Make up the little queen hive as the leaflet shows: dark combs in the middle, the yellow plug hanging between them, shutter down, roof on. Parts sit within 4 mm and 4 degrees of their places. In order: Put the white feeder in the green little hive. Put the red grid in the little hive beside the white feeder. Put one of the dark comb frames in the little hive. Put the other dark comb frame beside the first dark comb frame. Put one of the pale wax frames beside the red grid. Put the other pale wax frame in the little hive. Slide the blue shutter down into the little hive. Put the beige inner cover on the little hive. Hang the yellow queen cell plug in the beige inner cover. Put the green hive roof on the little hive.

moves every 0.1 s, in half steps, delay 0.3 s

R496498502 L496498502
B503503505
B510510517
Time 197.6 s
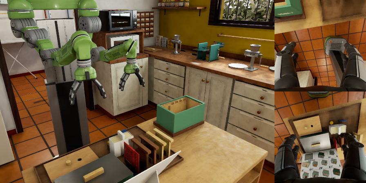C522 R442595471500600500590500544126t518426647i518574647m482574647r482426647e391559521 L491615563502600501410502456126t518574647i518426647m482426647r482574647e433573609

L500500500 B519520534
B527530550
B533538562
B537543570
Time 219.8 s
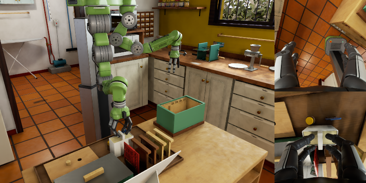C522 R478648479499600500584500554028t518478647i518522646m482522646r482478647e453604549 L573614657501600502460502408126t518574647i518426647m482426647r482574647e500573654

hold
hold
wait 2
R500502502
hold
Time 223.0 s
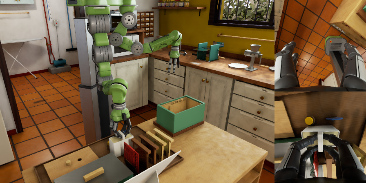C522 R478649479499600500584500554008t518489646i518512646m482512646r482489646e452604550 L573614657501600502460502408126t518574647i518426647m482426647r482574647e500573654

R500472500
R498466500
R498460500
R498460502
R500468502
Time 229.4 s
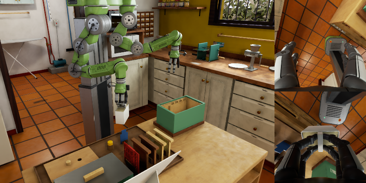C522 R475643550500600500524500597008t518488646i518512646m482512646r482489646e405591579 L573614657501600502460502408126t518574647i518426647m482426647r482574647e501573654

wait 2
R502496498500498500500
R506494494500496500500
R512490492498492500500
R518486493498488500500
R522484491500486500500e526504491
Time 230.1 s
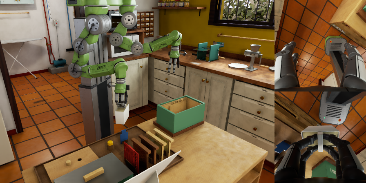C522 R475642550499600500523500597008t518488646i518512646m482512646r482489646e406592579 L573614657501600502460502408126t518574647i518426647m482426647r482574647e501573654

R526484489500484500500e530502493
R529482487500484500500
R529482487500484498500
R529482487500484498500
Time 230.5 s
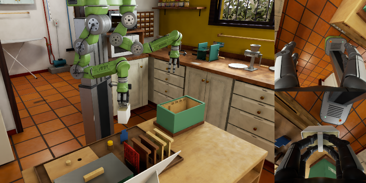C522 R479640548499600500515500599008t518488646i518512646m482512646r482489646e411593577 L573614657501600502460502408126t518574647i518426647m482426647r482574647e501573654

R527480487500482500500
R527480487500482500500
R527482487500484500500
R527482487500484500500
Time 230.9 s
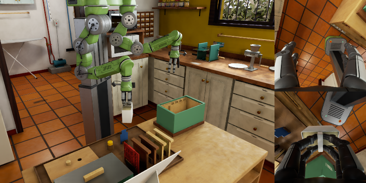C522 R486637545500600500503500600008t518488646i518512646m482512646r482489646e419595574 L573614657501600502460502408126t518574647i518426647m482426647r482574647e501573654

R524480489500482500500e530490489
R526480489500482500500e526484489
R524480489500484500500e526484489
R525480487498484498500e526488489
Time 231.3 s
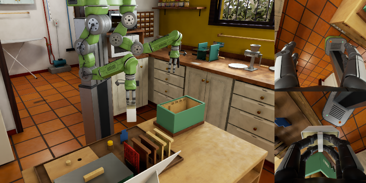C522 R492634542500600500491500600008t518488646i518512646m482512646r482489646e426595572 L573614657501600502460502408126t518574647i518426647m482426647r482574647e501573654

R525480485498484498500e526488491
R525482485500486498500e528486491
R525482485500486500500e528484491
R523480485500486500500e526482491
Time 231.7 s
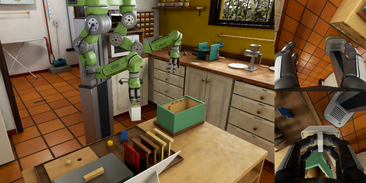C522 R498630539500600499478501597008t518488646i518512646m482512646r482489646e431592569 L573614657501600502460502408126t518574647i518426647m482426647r482574647e501573654

R523478485500486498500e526482491
R521476485500486498500e524480491
R521476487498486498500e524480491
R521476485498486500500e524478489
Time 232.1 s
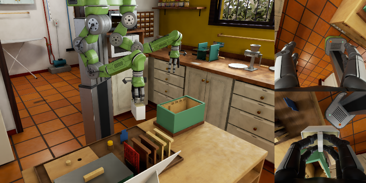C522 R504627536500600500468500595008t518488646i518512646m482512646r482489646e437589567 L573614657501600502460502408126t518574647i518426647m482426647r482574647e501573654

R523478485500486500500e526478489
R523476485500486500500e526478489
R523476485500486498500e524478489
R521476483498486498500e522478489
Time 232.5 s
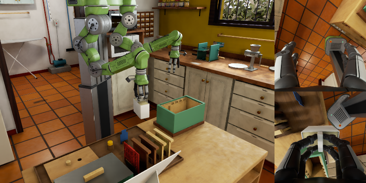C522 R508623533499600499460500591008t518488646i518512646m482512646r482489646e443585565 L573614657501600502460502408126t518574647i518426647m482426647r482574647e501573654

R521478485498486498500e522478489
R519480487500488500500e520482491
R514482489500490500500e520484491
R510486490500492498500e514488493
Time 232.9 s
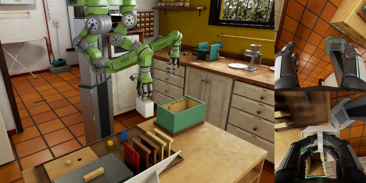C522 R513619529500600499451500587008t518488646i518512646m482512646r482489646e447580563 L573614657501600502460502408126t518574647i518426647m482426647r482574647e500573654

R508490494500494498500e508490496
hold
hold
hold
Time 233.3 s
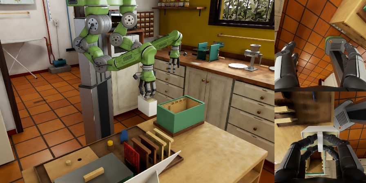C522 R517616527500600500444500583008t518488646i518512646m482512646r482489646e450578561 L573614657501600502460502408126t518574647i518426647m482426647r482574647e500573654

hold
R504494500
R512490498
R522484495
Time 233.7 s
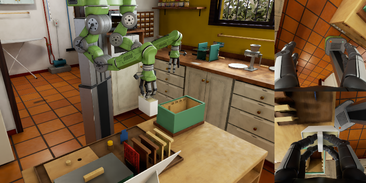C522 R517616527500600500444500583008t518488646i518512646m482512646r482489646e451578561 L573614657501600502460502408126t518574647i518426647m482426647r482574647e500573654

R528482493
R536478493
R544476494
R548480502
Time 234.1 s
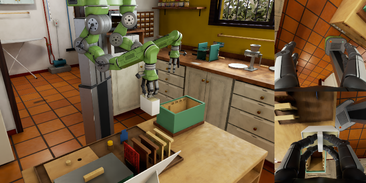C522 R522614526500600500444500583008t518488646i518512646m482512646r482489646e455576559 L573614657501600502460502408126t518574647i518426647m482426647r482574647e500573654

R548486512
R547492520
R547494522
R549496524
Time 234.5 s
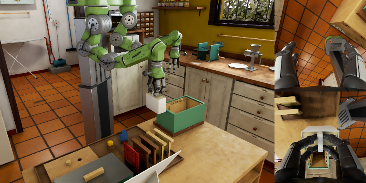C522 R531611526500600500444500583008t518488646i518512646m482512646r482489646e463573556 L573614657501600502460502408126t518574647i518426647m482426647r482574647e500573654

R549498526
R549496524
R547496522
R541496520
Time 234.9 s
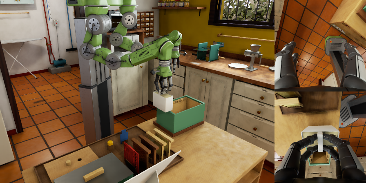C522 R542611530500600500444500583008t518488646i518512646m482512646r482489646e471571555 L573614657501600502460502408126t518574647i518426647m482426647r482574647e500573654

R533496517
R524496513
R516496509
R506496504
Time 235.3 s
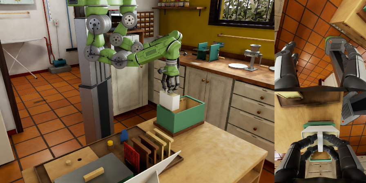C522 R551611534500600500444500583008t518488646i518512646m482512646r482489646e479570555 L574614657501600502460502408126t518574647i518426647m482426647r482574647e500573654

hold
R498496500
hold
hold
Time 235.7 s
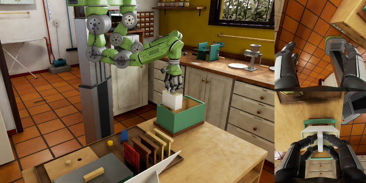C522 R554611535500600500444500583008t518488646i518512646m482512646r482489646e481570555 L573614657501600502460502408126t518574647i518426647m482426647r482574647e500573654

hold
hold
hold
R496496500
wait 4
R496498502
